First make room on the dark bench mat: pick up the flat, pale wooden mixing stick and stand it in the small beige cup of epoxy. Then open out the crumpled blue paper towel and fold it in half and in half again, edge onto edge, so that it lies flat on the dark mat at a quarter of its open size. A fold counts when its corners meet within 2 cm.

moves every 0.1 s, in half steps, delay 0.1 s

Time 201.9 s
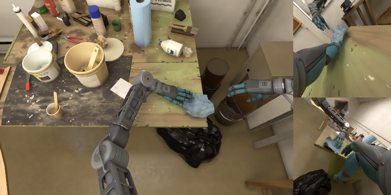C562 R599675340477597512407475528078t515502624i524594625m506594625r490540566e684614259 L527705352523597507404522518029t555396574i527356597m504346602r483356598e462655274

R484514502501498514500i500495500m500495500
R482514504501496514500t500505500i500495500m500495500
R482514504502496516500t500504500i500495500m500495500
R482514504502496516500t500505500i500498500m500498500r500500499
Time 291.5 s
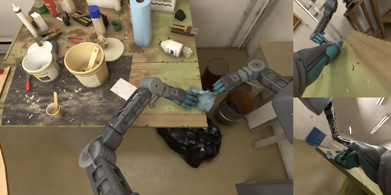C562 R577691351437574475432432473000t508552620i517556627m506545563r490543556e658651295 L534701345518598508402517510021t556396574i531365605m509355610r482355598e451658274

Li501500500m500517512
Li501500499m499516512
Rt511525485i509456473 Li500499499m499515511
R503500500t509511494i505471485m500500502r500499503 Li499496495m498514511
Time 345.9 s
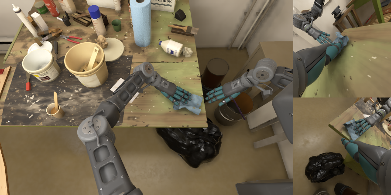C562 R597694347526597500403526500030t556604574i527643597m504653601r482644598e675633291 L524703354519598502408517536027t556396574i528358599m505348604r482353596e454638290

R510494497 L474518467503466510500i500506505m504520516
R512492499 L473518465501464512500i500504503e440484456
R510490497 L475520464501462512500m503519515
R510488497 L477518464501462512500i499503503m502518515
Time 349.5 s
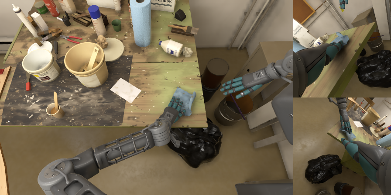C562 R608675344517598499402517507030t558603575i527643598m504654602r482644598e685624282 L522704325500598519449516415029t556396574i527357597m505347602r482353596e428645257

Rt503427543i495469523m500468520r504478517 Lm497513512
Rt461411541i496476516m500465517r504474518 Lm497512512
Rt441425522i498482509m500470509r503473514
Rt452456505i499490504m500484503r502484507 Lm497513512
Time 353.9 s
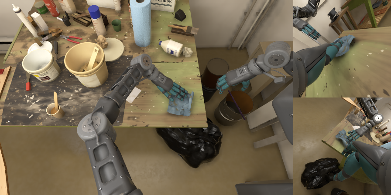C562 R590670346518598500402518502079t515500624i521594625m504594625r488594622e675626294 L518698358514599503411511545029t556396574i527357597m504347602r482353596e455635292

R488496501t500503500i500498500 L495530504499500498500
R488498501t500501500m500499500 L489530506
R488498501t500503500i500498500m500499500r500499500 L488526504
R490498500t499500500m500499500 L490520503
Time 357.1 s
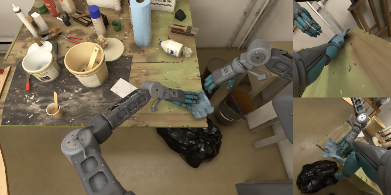C562 R576672349519598502402519492065t515507624i520587625m504587625r487588622e664629302 L534704345517598510401517500030t556396574i527356596m504345600r482353596e443641280

R470546503500486497500 L495526491i502504504m503510511
R483542501502490499500 L495526491i502505505m503511512
R494538499 L495528491i501506506m503513513
R500534497 L494528492i501507508m503514514
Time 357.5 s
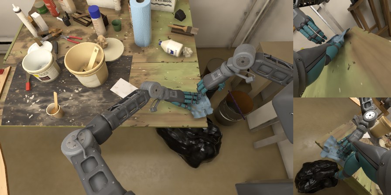C562 R570681350520598504404521483065t515507624i520587625m504587625r487588622e657633306 L533705346518598510402518500032t556396574i527354593m504343598r482353596e442641280

R505532496498502501500 Li501508509m503515515
R508524497498502504500 L493526491m503516516
R516518498497504510500 Li501507508m503517517
R522512496498504514500 Li501508509m503518518
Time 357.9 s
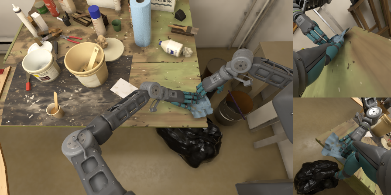C562 R572686350519598503403519484065t515507624i520587625m504587625r487588622e658635305 L533705346518598510402519500032t556396574i527354593m504343597r482353596e443642280

R523510494497504515500 Lm503518519
R522512496498504517500e533500477 Lm503519519
R520516497498508517500e533504474 Li501509510m503520520
R519518495498508520500 Lm503521520
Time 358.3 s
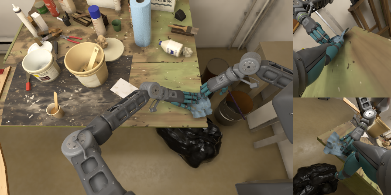C562 R576688350508600502401508487065t515507624i520587625m504587625r487588622e664636300 L533705346519598510402519500032t556396574i527354593m504343598r482353596e442642279

R517520492496508521500 Li501509510
R516518495498508520500 Li500510511m503522520
R514520495496508518500 Lm503523521
R511520494498506517500 Li500511511
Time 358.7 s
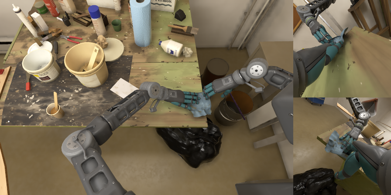C562 R579691349495600500400495492065t515507624i520587625m504587625r487588622e669638294 L534705346519598510402519500031t556396574i527355595m504344599r482353596e442642279

R509520495498504517500 Li500511511m503523520
R508520497499504516500 Li500511511m503524521
R506520495498504514500
R506522495500504513500 Lm503524520
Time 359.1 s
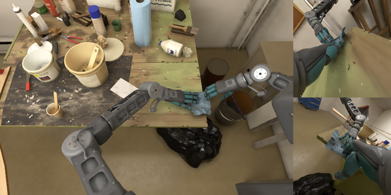C562 R580695349483599499402483496065t515507624i520587625m504587625r487588622e672641290 L534705346520598510402520500030t556396574i527356596m504345600r482353596e442642279

R505520496500504513500 L490530490i500511511
R502520496500504510500 Lm503525521
R498516494499502508500
R496512495
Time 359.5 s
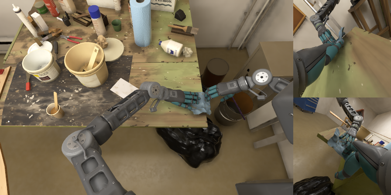C562 R581699349476597500403476498066t515507624i521588625m504587625r487588622e674644286 L534705346520597510402520500030t556396574i527357597m504346601r482353596e442642279

Ri501498500
hold
hold
Ri500498501 Li499510511m503525520
hold
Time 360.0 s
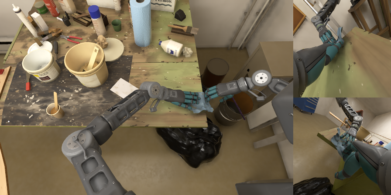C562 R581700348474597500403474498065t515507624i521587625m504587625r487588622e673645286 L534705346520597510402520500029t556396574i527357597m504346601r482353596e442642279

L487530490m503525521
L485532491
L479532493i499509509m503525520
L474530492
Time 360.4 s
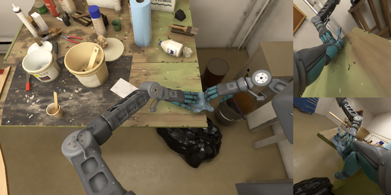C562 R581700349474597500403474498065t515507624i521586626m504587625r487588622e673645286 L534704346520597510402520500029t556396574i527357598m504346602r482353596e442642279

Ri500500499 L469530493
L467530493496502518500m503526521
L466530496i500509509
L468530495
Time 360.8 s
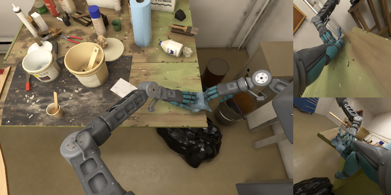C562 R581700348474597500403474498065t515507624i521587625m504587625r487588622e673645286 L531704346520598510402520501029t556396574i526357597m504346601r482353596e441642278

L466530496
L468530495
L468530495498502517500i499509508e499488506
R498502497 L468528495m502527521e498484507
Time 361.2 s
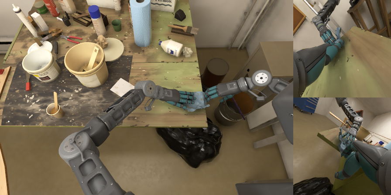C562 R581700348474597500403474498065t515507624i521587625m504587625r487588622e673645286 L528704346520598510402520502029t556396574i527357598m505346601r482353596e440642278

L468528495
L468528495
L469530493
L469530493496502518500
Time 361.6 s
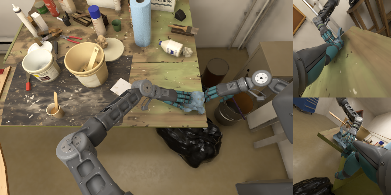C562 R581700348474597500403474498065t515507624i521586625m504587625r487588622e673645286 L525704347520597510402520503028t556396574i526358598m504347602r482353596e439640277

L472528494i500508507
L475522494
L479518493i500507506m503525520
L484514492
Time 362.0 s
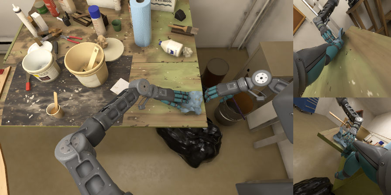C562 R581700348474597500403474498065t515507624i521586625m504587625r487588622e673645286 L522704347519598509402519504028t556396574i526359599m504348603r482353596e438640276

L488514494i501505505
Li501504504m503523518
Li501502503m503521517
hold
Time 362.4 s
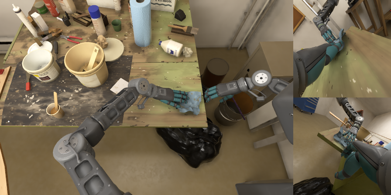C562 R581700348474597500403474498065t515507624i521586625m504587625r487588622e673645286 L521703347518598509402518503026t556396574i527361601m505349605r482353596e438639277

Li500501502m502520516
Li500502502m502520516
Li500501501m502519516
Lm502518515
R506496498 Li500500501
R516488498 Li500499500m501518515
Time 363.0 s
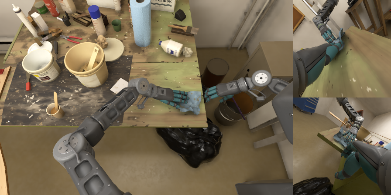C562 R580700348474597500403474498065t515507624i521586625m504587625r487588622e673645286 L520703347517598509402517503027t556396574i527360600m505348604r482353596e438639277

R525476496499500498500 Li500501501m501518515
R528466491499500496500 Li500499498m501517515
R527452486500500490500 Li500499499m502517514
R525444483502500486500
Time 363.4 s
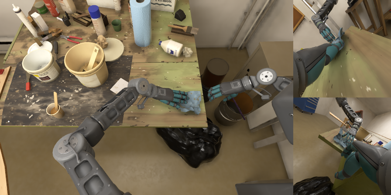C562 R585695348475597499403475498065t515507624i521586625m504587625r487588622e676642284 L520703347517598509402517503027t556396574i527359600m504348604r482353596e438639277

R522438483501500484500 Li500499498m502516514
R521438481501500484500e519458498 Li501498496
R518446484499500486500e516464498 Li501498496m502516514
R515458486499500488500e510472500 Li500499496
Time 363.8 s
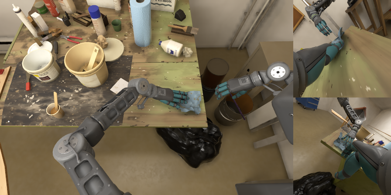C562 R590684345485599500401485498065t515507624i521586625m504587625r487588622e681634283 L520703347517598509401517503028t556396574i527358599m504347603r482353596e438639277

R508476491499500493500 Li500499496
R504490495 Li500499497
Li500500501m502516514
Li500500501
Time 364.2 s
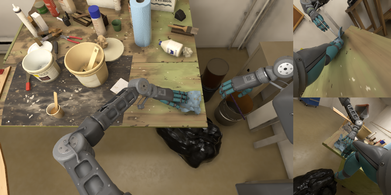C562 R592678343491600500400491498065t515507624i521586625m504587625r487588622e682630283 L520703347517598509401516503029t556396574i527357595m504347602r482353596e438639277

Li500501502
L498514494
L501506494
L505498494
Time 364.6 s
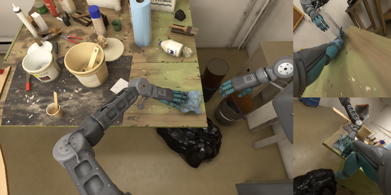C562 R592678343491600500400491498065t515507624i521586625m504587625r487588622e682630283 L520703347517598509401516503029t556396574i527357597m504347602r482353596e438639277

L508486494m502514513
L506476495
L502466499499500511500m502508507
L494456502500500513500m501502502
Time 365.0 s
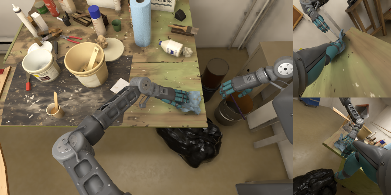C562 R592678343491600500400491498065t515507624i521586625m504587625r487588622e682630283 L522700347514599509401514503024t556396574i527357597m505357612r482353596e438637278

L490450503500498510500m499496497
L480446500501498507500m498491493
L469444496501496504500m499491492e476464488
L457442490500494503500m499493493
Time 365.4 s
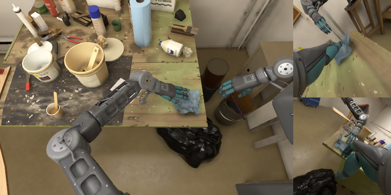C562 R592678343491600500400491498065t515507624i521586625m504587625r487588622e682630283 L519689347507599509400507502026t556396574i527357597m505353609r482353596e435630277

L449446484500492503500m500496495
L441454473498488501500m500497496
L430468459499484498500m500498497
L426480451500482497500
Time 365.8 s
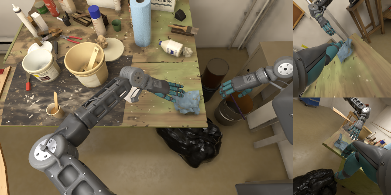C562 R592678343491600500400491498065t515507624i521586625m504587625r487588622e682630283 L508679343505599509400506495028t556396574i527357597m505348603r482353596e426624268

L438488457499484498500
L459492471499490498500
L483496488
R501500502 L495498496500498500500
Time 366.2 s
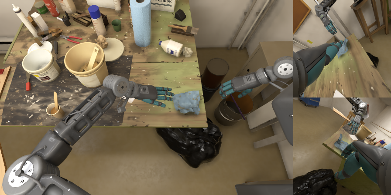C562 R592678343491600500400491498065t515507624i521586625m504587625r487588622e682630283 L497677336506599510401507486029t556396574i527357597m505347602r482353596e420622258

L500500500
hold
L501502502500502500500
L506504508500508500500
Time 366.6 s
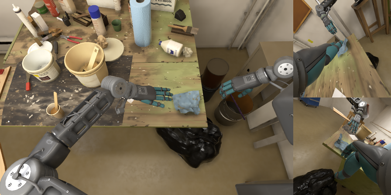C562 R592678343491600500400491498065t515507624i521586625m504587625r487588622e682630283 L497676335506599510401507485029t556396574i527357597m505347602r482353596e420622257

R498500501499500498500 L514508515500514500500
R498498501 L524512524500524500500e524508547
R497496502500500497500 L530516532500534500500
R497498502500500497500 L534516537500538500500
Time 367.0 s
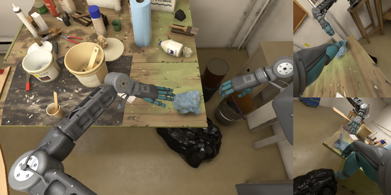C562 R592678343492600500400492498065t515507624i521586625m504587625r487588622e682630283 L500678339507599509400507497029t556396574i527357597m505347602r482353596e422623262

R496498501500500497500 L535518539500540500500
R497498500500500497500 L535520539500538500500
R496496501500500497500 L535520536500538500500
R497496502500500497500 L536524530498536501500
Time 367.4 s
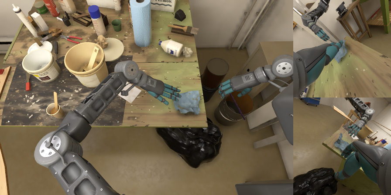C562 R591677343494600500400494498065t515507624i521586625m504587625r487588622e681630284 L507682346510599507403508524029t556396574i527357597m505347602r482353596e432627276

R496498501500500497500 L538528526500534500500
R498498501500500497500 L539538515500528500500
R497498500500500497500 L541544504499522498500
R496498501500500497500 L532546498499514498500e533516520
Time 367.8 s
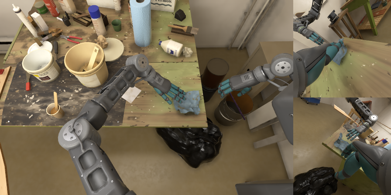C562 R591676343496600500400496498065t515507624i521586625m504587625r487588622e681630285 L515688350511599504411508545029t556396574i527357597m505347602r482353596e444631286

R496498501500500497500 L522542498499508498500
R497498502500500497500 L510538500500504497500
R496498501500500497500 L507536499499504496500
R496498501500500497500 L503534500
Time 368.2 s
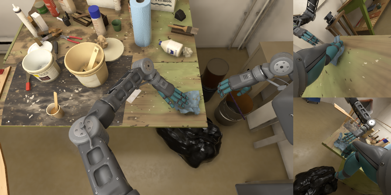C562 R590676344498600500400498498065t515507624i521586625m504587625r487588622e680630286 L519696350514599503414511550029t556396574i527357597m505347602r482353596e450635289

R496496501500500497500 L500532503499502498500
R497496502500500497500 L494532505
R497498502499500496500 L491530507
R497498502 L489522506
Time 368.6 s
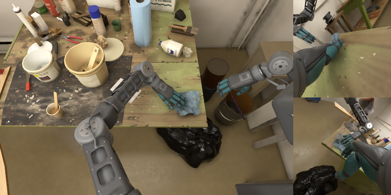C562 R589675344500600500400500498065t515507624i521586625m504587625r487588622e679630287 L519703351515599502415512551030t556396574i527357597m505345600r482353596e453638289

R496498501500500497500 L492518503i500501501m500501502
R497498500500500497500 L497514500500496503500m500502503
R497498500 L502510496500490503500i500503504m500504505
R497498500500500497500 L511508489501480504500i500503504m499506508
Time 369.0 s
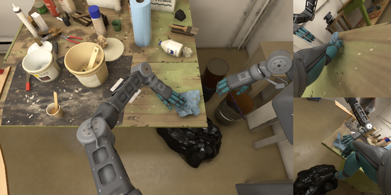C562 R589675344502600500400502498065t515507624i521586625m504587625r487588622e678630288 L518705351517599501415514550034t556396574i527353592m505342595r482353595e454639290

R497498500500500497500 L522508483504470505500i499504505m498506507e463498475
R497496500500500497500 L528508478504462505500i499505506m498506508e458496472
R496498501500500497500 L530510477502460506500i499505506m498508510
R498498501499500496500 L533510477501460504500i499505506
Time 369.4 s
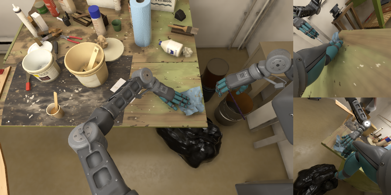C562 R588674345504600500400504498065t515507624i521586625m504587625r487588622e677630289 L522704348517599504406514532033t556396574i527354593m505343597r482353596e448639285

R498498501 L534510476501462504500i500505506m498510511
R498496501500500497500 L536512475502464506500i500505507
R497498500500500497500 L537512476501464507500i500506507m499510510
R497498500500500497500 L537512476501466507500m499510510
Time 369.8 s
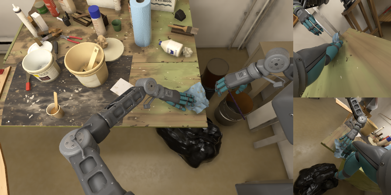C562 R587674345506600500400506498065t515507624i521586625m504587625r487588622e676630291 L528704344516598508401515508031t556396574i526355595m504344599r482353596e442640280

R497498500500500497500 L537514476499468508500i500504505m500510510e492482503
R498496501500500497500 L531514481499474508500i500505505m500509510
L523514484499480508500i501504504
L514514489499488508500i501506506m501510510
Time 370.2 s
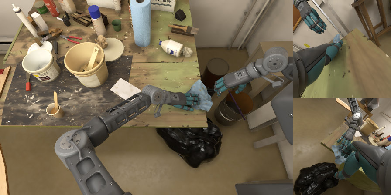C562 R587673345508600500400508498065t515507624i521586625m504587625r487588622e675630292 L535704341515598511402516488029t556396574i526357597m503346601r482353596e439638279

Li501504504m501509509
Lm501509509
Li501503503m501509509
hold
R500500497 Li501502503
Li501502502
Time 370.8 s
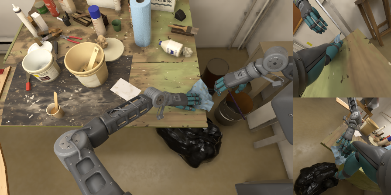C562 R587673345508600500400508498065t515507624i521586625m504587625r487588622e675630292 L536704341515598513403517485028t556396574i526358598m504347602r482353596e439637278

Rt500498500i499503501m500496499r500499500
Rt500493501i498509501m500482492r500487498 Li501502502
Rt500486500i496514500m501462473r501463482
Rt500484499i495514498m502463457r502455457 Li501502502m501509510
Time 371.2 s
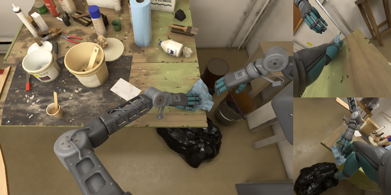C562 R587673345508600500400508498066t515505625i520591626m504580623r487584621e675630292 L536704341515598513403517484029t556396574i527357598m504347602r482353596e439637278

Rt500488498i496510498m503478464r502470451
Rr501490465 Lm501509510
Rm500498493r501501487
Rm500500494r501500495 Lm501508509
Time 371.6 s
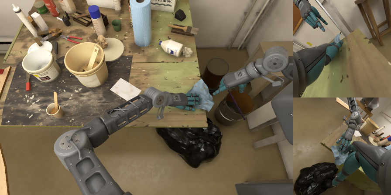C562 R587673345508600500400508498071t515488623i515605624m506544580r489540571e675630292 L536704341515598513403517484029t556396574i527357597m504346602r482353596e439637278

R502502499t500503501i500498501m500500496 Lm501508508
R504508502498498507500t500506502i500493502m500500497 L499514493
R506514508497494515500t500503501i500497501 L499516493m501508509
R510522510494490525500t500505500i500497500 L498518494496500511500i502502503m501509510
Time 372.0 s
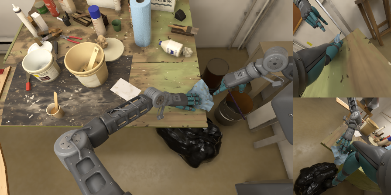C562 R587674345507600500400507498067t515490624i515602625m506544574r490540566e676630292 L536704341515598513403516484030t556396574i527357597m504346601r482353596e439637278

R510526513495488532500t500509502i500491502m500500499r500500499 L495518494i502502503m501509510
R513530513494488535500t500502500i500498500m500500501r499500500 L497518492
R512530516494488535500t500503499i500497499m500500501 L497520492494502512500i501504504
R512530516494488535500i500501499r500500501 L494522492495502514500
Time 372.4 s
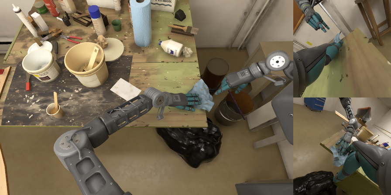C562 R588679348484599496402484489057t515497625i515595626m506543574r490540566e676636288 L536704341514598512403516484031t556396574i527355595m505344600r482353596e439637278

R512532516494488535500t500506499i500494499e486530498 Lm500510511
R511532514494488535500t500505500i500496500 L494524492495500514500i501505506
R508532514494486535500t500507501i500492500 L494524492m500512512
R508532514494486535500t500506500 L493526491i502506507
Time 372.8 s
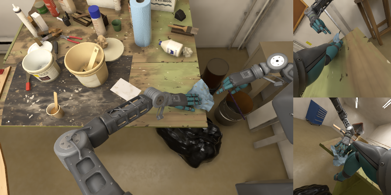C562 R590685351461592490410460482049t515503624i515590625m506543574r490540566e672643288 L535705341513598512402515484033t556396574i527353593m505342597r482353596e439637278

R507534515494488535500t500505500i500496500 L491526492495500514500i502507509m500514514
R495538509493492536500t500503500i500498500 L491526492495500516500i502508509m500515515
R480542503490494536500t500508500i500491500m500500498r500500499 L490528490
R469544496489494534500t500501500i500499500m500501500r500500499 L490528490m500516516
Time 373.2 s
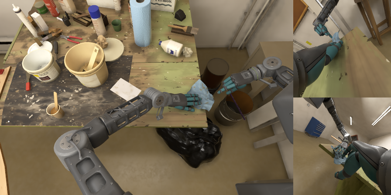C562 R590690354443580483423441478041t515508624i515585626m506543574r490540566e666650290 L535705341513598512402515484034t556396574i527353592m504342596r482353595e439637278

R466542496489494531500r499500500 L487530490494500518500i501510511m500516517
R465530491493496523500m500500501r500500501 L487530490m501518518r501501500
R465516491495498514500 Li501511512m501519519
R467504490e490506500 Li501512513r501501501
